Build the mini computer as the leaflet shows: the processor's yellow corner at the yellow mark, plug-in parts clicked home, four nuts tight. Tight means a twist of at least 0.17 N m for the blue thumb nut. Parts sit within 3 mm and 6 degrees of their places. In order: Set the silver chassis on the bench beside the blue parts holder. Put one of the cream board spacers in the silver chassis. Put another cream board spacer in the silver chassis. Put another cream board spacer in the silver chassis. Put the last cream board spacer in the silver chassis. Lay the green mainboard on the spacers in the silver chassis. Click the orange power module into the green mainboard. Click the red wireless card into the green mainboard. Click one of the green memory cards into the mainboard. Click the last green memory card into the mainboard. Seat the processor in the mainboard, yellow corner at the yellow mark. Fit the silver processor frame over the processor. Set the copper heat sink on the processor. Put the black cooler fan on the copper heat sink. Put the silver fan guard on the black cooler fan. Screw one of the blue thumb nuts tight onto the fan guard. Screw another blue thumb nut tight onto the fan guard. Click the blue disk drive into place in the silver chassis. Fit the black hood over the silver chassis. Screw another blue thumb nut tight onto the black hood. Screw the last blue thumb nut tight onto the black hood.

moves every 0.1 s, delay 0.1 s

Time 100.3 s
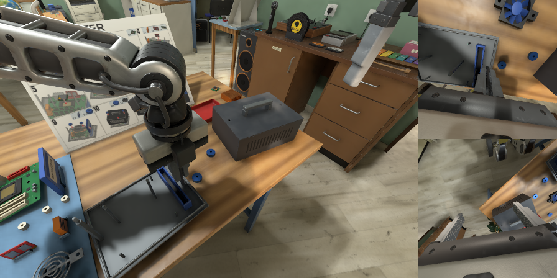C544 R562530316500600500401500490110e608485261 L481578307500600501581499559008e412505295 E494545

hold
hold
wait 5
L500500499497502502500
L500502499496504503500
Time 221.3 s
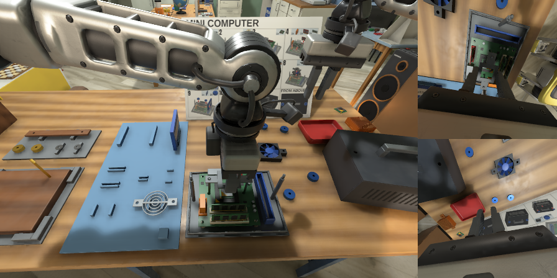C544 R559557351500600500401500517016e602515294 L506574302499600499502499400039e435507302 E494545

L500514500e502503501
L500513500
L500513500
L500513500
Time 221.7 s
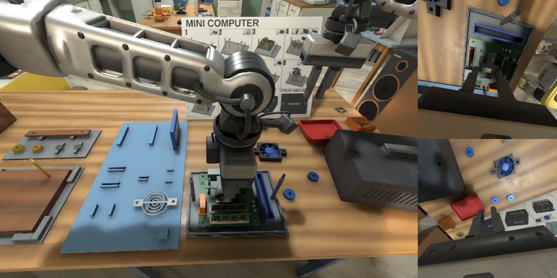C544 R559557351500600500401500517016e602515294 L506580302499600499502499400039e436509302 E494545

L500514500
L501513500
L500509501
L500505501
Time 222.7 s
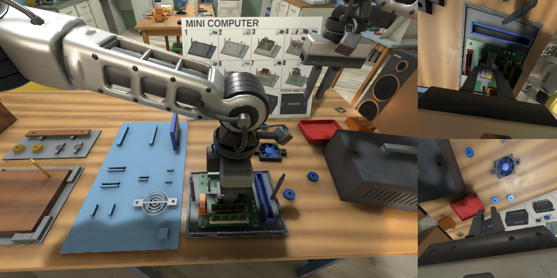C544 R559557351500600500401500517016e602515294 L506586302499600499502499400039e436512303 E494545

hold
hold
L500500499
L501500499
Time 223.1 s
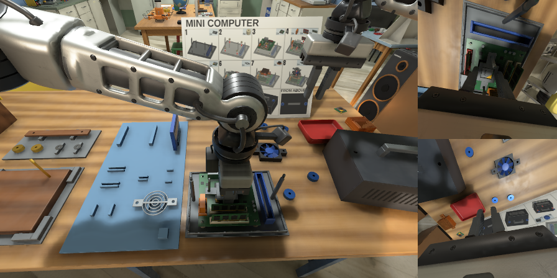C544 R559557351500600500401500517016e602515294 L505586302499600499502499400039e436512303 E494545

hold
hold
L501499501
L502499502
hold
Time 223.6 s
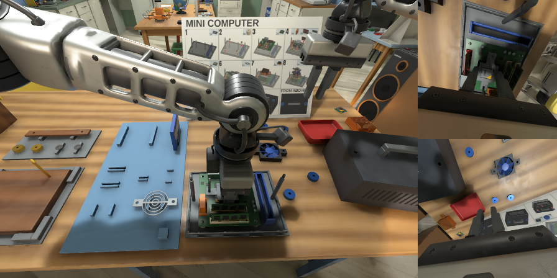C544 R559557351500600500401500517016e602515294 L506586302499600499502499400039e437512303 E494545

L501500502
L500500502
L499500502
hold
hold
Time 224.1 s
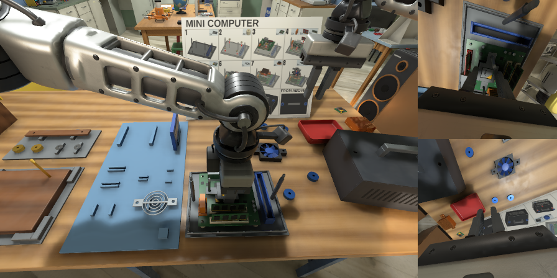C544 R559557351500600500401500517016e602515294 L506586303499600498502498400039e436512303 E494545

L499500501
L499501500
L499502500
L500502500
L500502500
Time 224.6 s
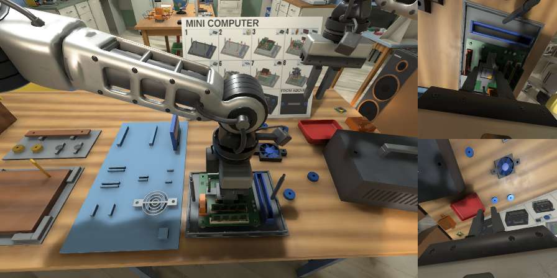C544 R559557351500600500401500517016e602515294 L505586302499600499502499400039e436512303 E494545

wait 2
R508503502500505500500 L500501500500500500514
R517505503500511500540 L500500500500500500505
R525508505500517500540 L501491500
R530509507500520500540 L500479500
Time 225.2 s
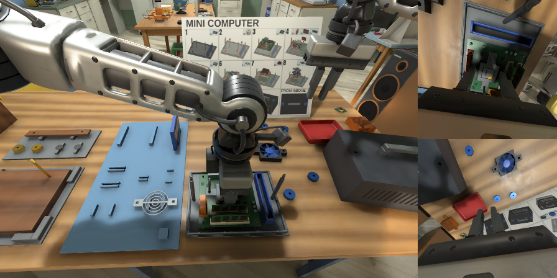C544 R563558351500600500403500525022e603516293 L506587302499600499502499400043e436512303 E494545

R536511508500523500517e508502492 L498467500
R540512509500525500500 L493459500500498500500
R541512509500526500500 L481459502500494500500
R540512509500526499500 L468465505500490500500
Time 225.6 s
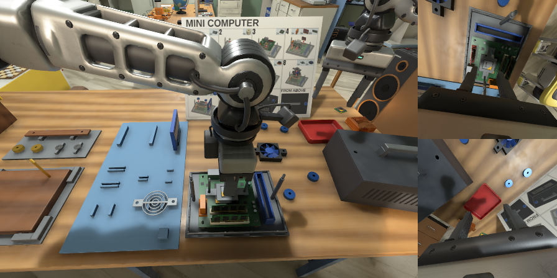C544 R577563355499600500416499555069e607518290 L504574302500600499503499400044e433506301 E494545

R540513509500526499500 L458475508500486500500
R540513509500526500500 L453483509500484500500
R541514509500526500500 L450489509500484501500e455494481
R541515509500526499500 L448493509500483501500e456497478
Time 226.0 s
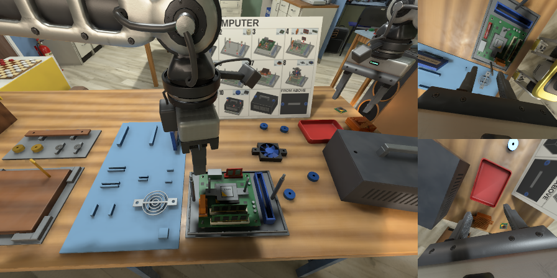C544 R595568359499600500444500583069e608520288 L488562305500600499522499402044e417501295 E494545

R540515508501525499500 L447495509500483501500e456502476
R536516508501523500500 L446496509500483500500e457505473
R530517507500520500500 L447497510500483500500
R524519506500516499500 L447498510500483501500
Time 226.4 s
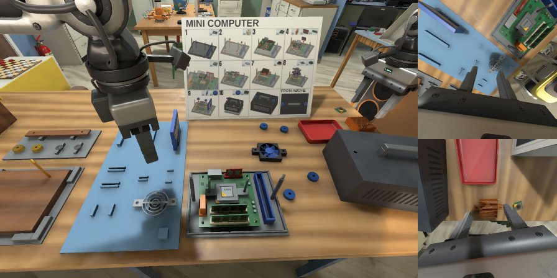C544 R612575362499600500477500597069e607523290 L465559309500600499546499411044e397502285 E494545

R515518504500510499500 L447499510500483501500
R508515501501505500500 L447498510500483500500
R503508500 L447499509500483500500
L448499508500483501500e480508473
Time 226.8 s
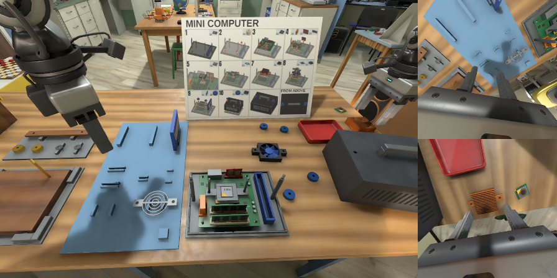C544 R619582364499600500494500600069e605526293 L443559313501600500567499425044e383506272 E494545

L450499508500484501500e483508475
L452498508500485501500e486508478
L459499507500488501500e490506483
L468498506500490500500
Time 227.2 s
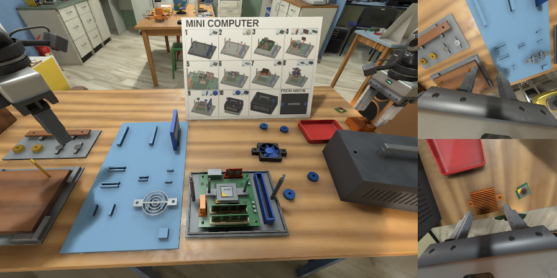C544 R619583364499600500494500600069e605526293 L421558317500600499583499444044e375510261 E494545

L482499503
L494500501500498501500
hold
hold
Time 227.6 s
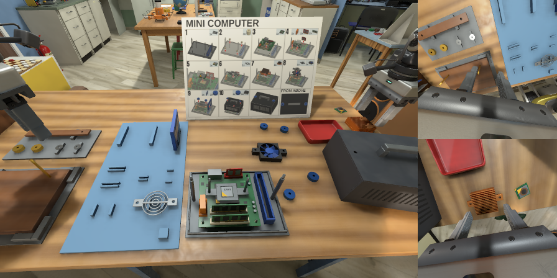C544 R619583364499600500494499600069e605526293 L412558318500600499587499452044e373512258 E494545

L500499500
hold
R500503499
R500508498
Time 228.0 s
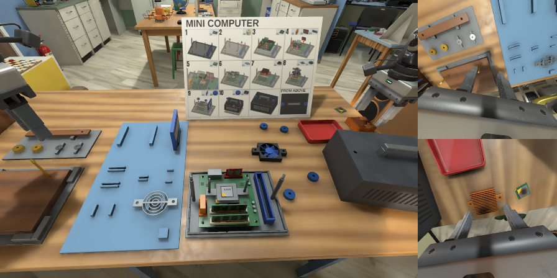C544 R619583364499600500494499600069e605526293 L412558318500600499587500452044e373511258 E494545

R501512498
R501514499
R500513500
R500510500
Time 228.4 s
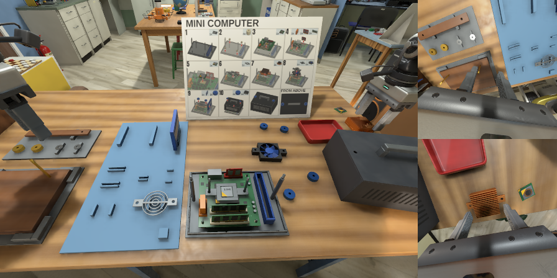C544 R619587363499600500494500600069e606528292 L412558318500600499587500452044e373511258 E494545

R500505501
R500502500
hold
R500500500500500500460
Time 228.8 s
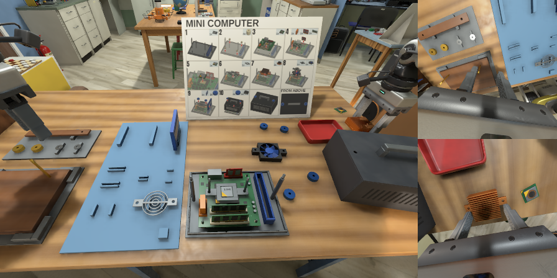C544 R619590363499600500494499600069e605529293 L412558318500600499587500452044e373511258 E494545

R500500500500500500460
R500500500500500500460
R500500500499500500490
R500500500500500500490
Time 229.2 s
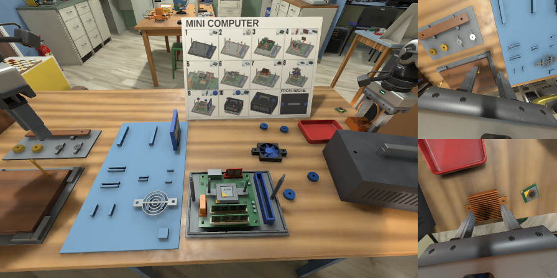C544 R619590363499600501494499600055e606529293 L412558318500600499587500452044e373511258 E494545

R500500500500500500490
hold
hold
hold
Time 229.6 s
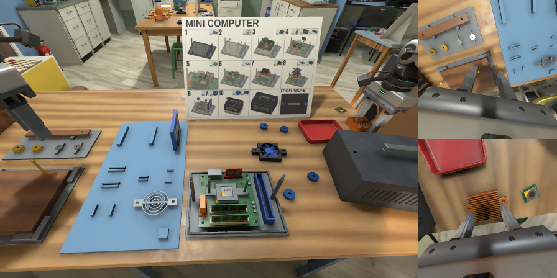C544 R619590363499600500494499600055e606529293 L412558318500600499587500452044e373511258 E494545

hold
R499490499
R497478498500498500500
R489465494500495500500
R479458489500492500500
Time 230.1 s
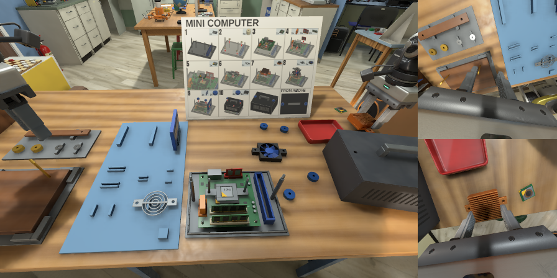C544 R618584363499600500492500600055e606527292 L412558318500600499587500452044e373511258 E494545

R469459484500489500500
R461465480500486500500
R456472478499483501500e509489485
R453476477499481501500
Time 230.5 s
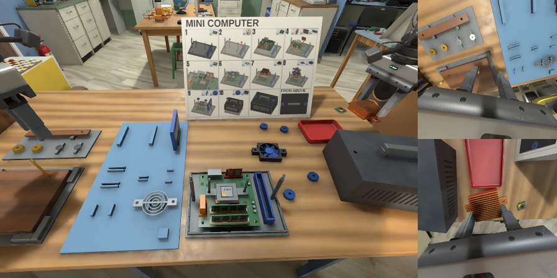C544 R604569356500600501474499597055e611522285 L412558318500600499587500452044e373511258 E494545

R451480476499481501500
R450484475500481501500
R448488475500481501500
R447490476499480501500
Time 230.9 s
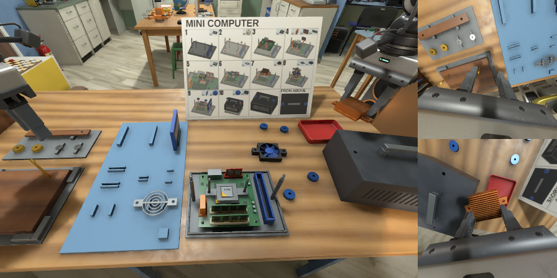C544 R584561345500600501449499586055e614519281 L412558318500600499587500452044e373511258 E494545

R447492475499480501500
R447493474499480501500e493493509
R448495473499480501500e490491512
R448496474499480501500e487490515
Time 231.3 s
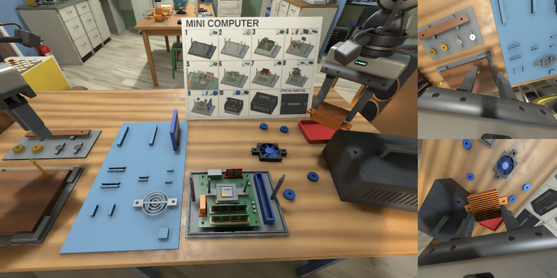C544 R562558334499600500426500567055e612518283 L412558318500600499587500452044e373512258 E494545

R448497474499480501500e484491518
R447496474499480501500e480490521
R447497474499480501500e476489523
R447498475499481501500e473489524
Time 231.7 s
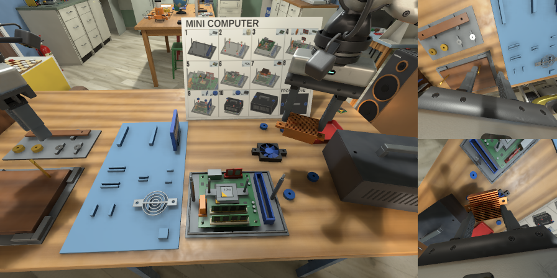C544 R540557323499600499410500543055e605513290 L412558318500600499587500452044e373511258 E494545

R447501474499481501500e467490526
R447505474500480501500e463492526
R450510476500481500500e461495525
R455513478499483500500e463498522
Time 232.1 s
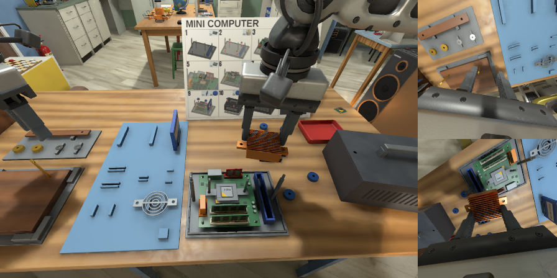C544 R518558312499600499401500516055e592509301 L412558318500600499587500452044e373511258 E494545

R466518483499487501500
R477521488499491501500 L500500500
R488519494
R496514498500498500500
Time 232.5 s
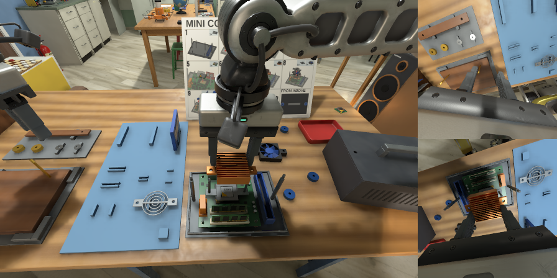C544 R505566306499600497400499498055e578510308 L412558318500600499587500452044e373511258 E494545

R500508500
R500502500
hold
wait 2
R501500501
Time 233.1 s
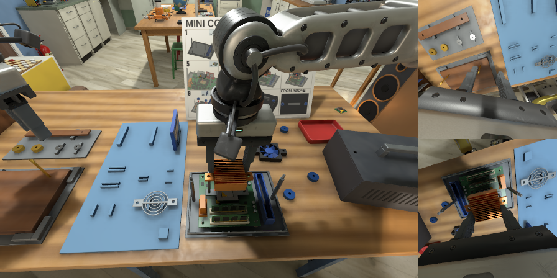C544 R505569306500600498400500498055e577512309 L412558318500600499587500452044e373511258 E494545

R501502501
R501503501
R500503500
R500504500
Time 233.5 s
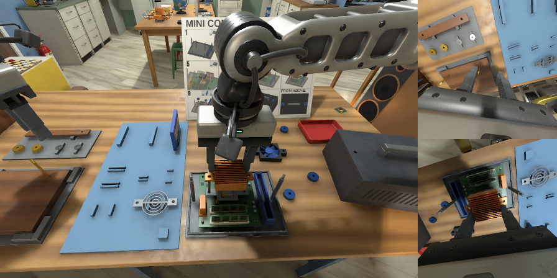C544 R505571306500600498400500498055e577513309 L412558318500600499587500452044e373511258 E494545

R500504499
hold
R500500500
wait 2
R500504500
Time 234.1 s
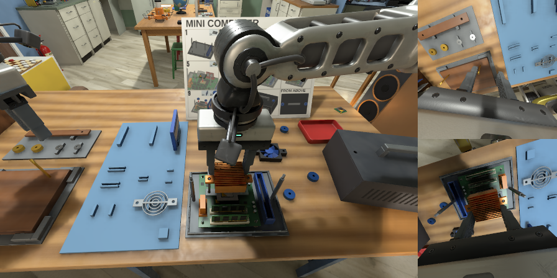C544 R505572306500600498400500498055e577514310 L412558318500600499587500452044e373511258 E494545

R501509501
R501512500
R500512500
R500512500
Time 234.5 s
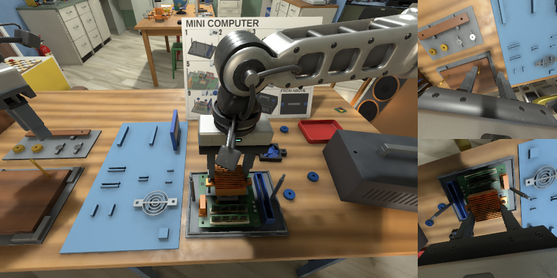C544 R505575306500600498400500498055e578515310 L412558318500600499587500452044e373511258 E494545

R501512500
R500511500
R500511500
R500508500
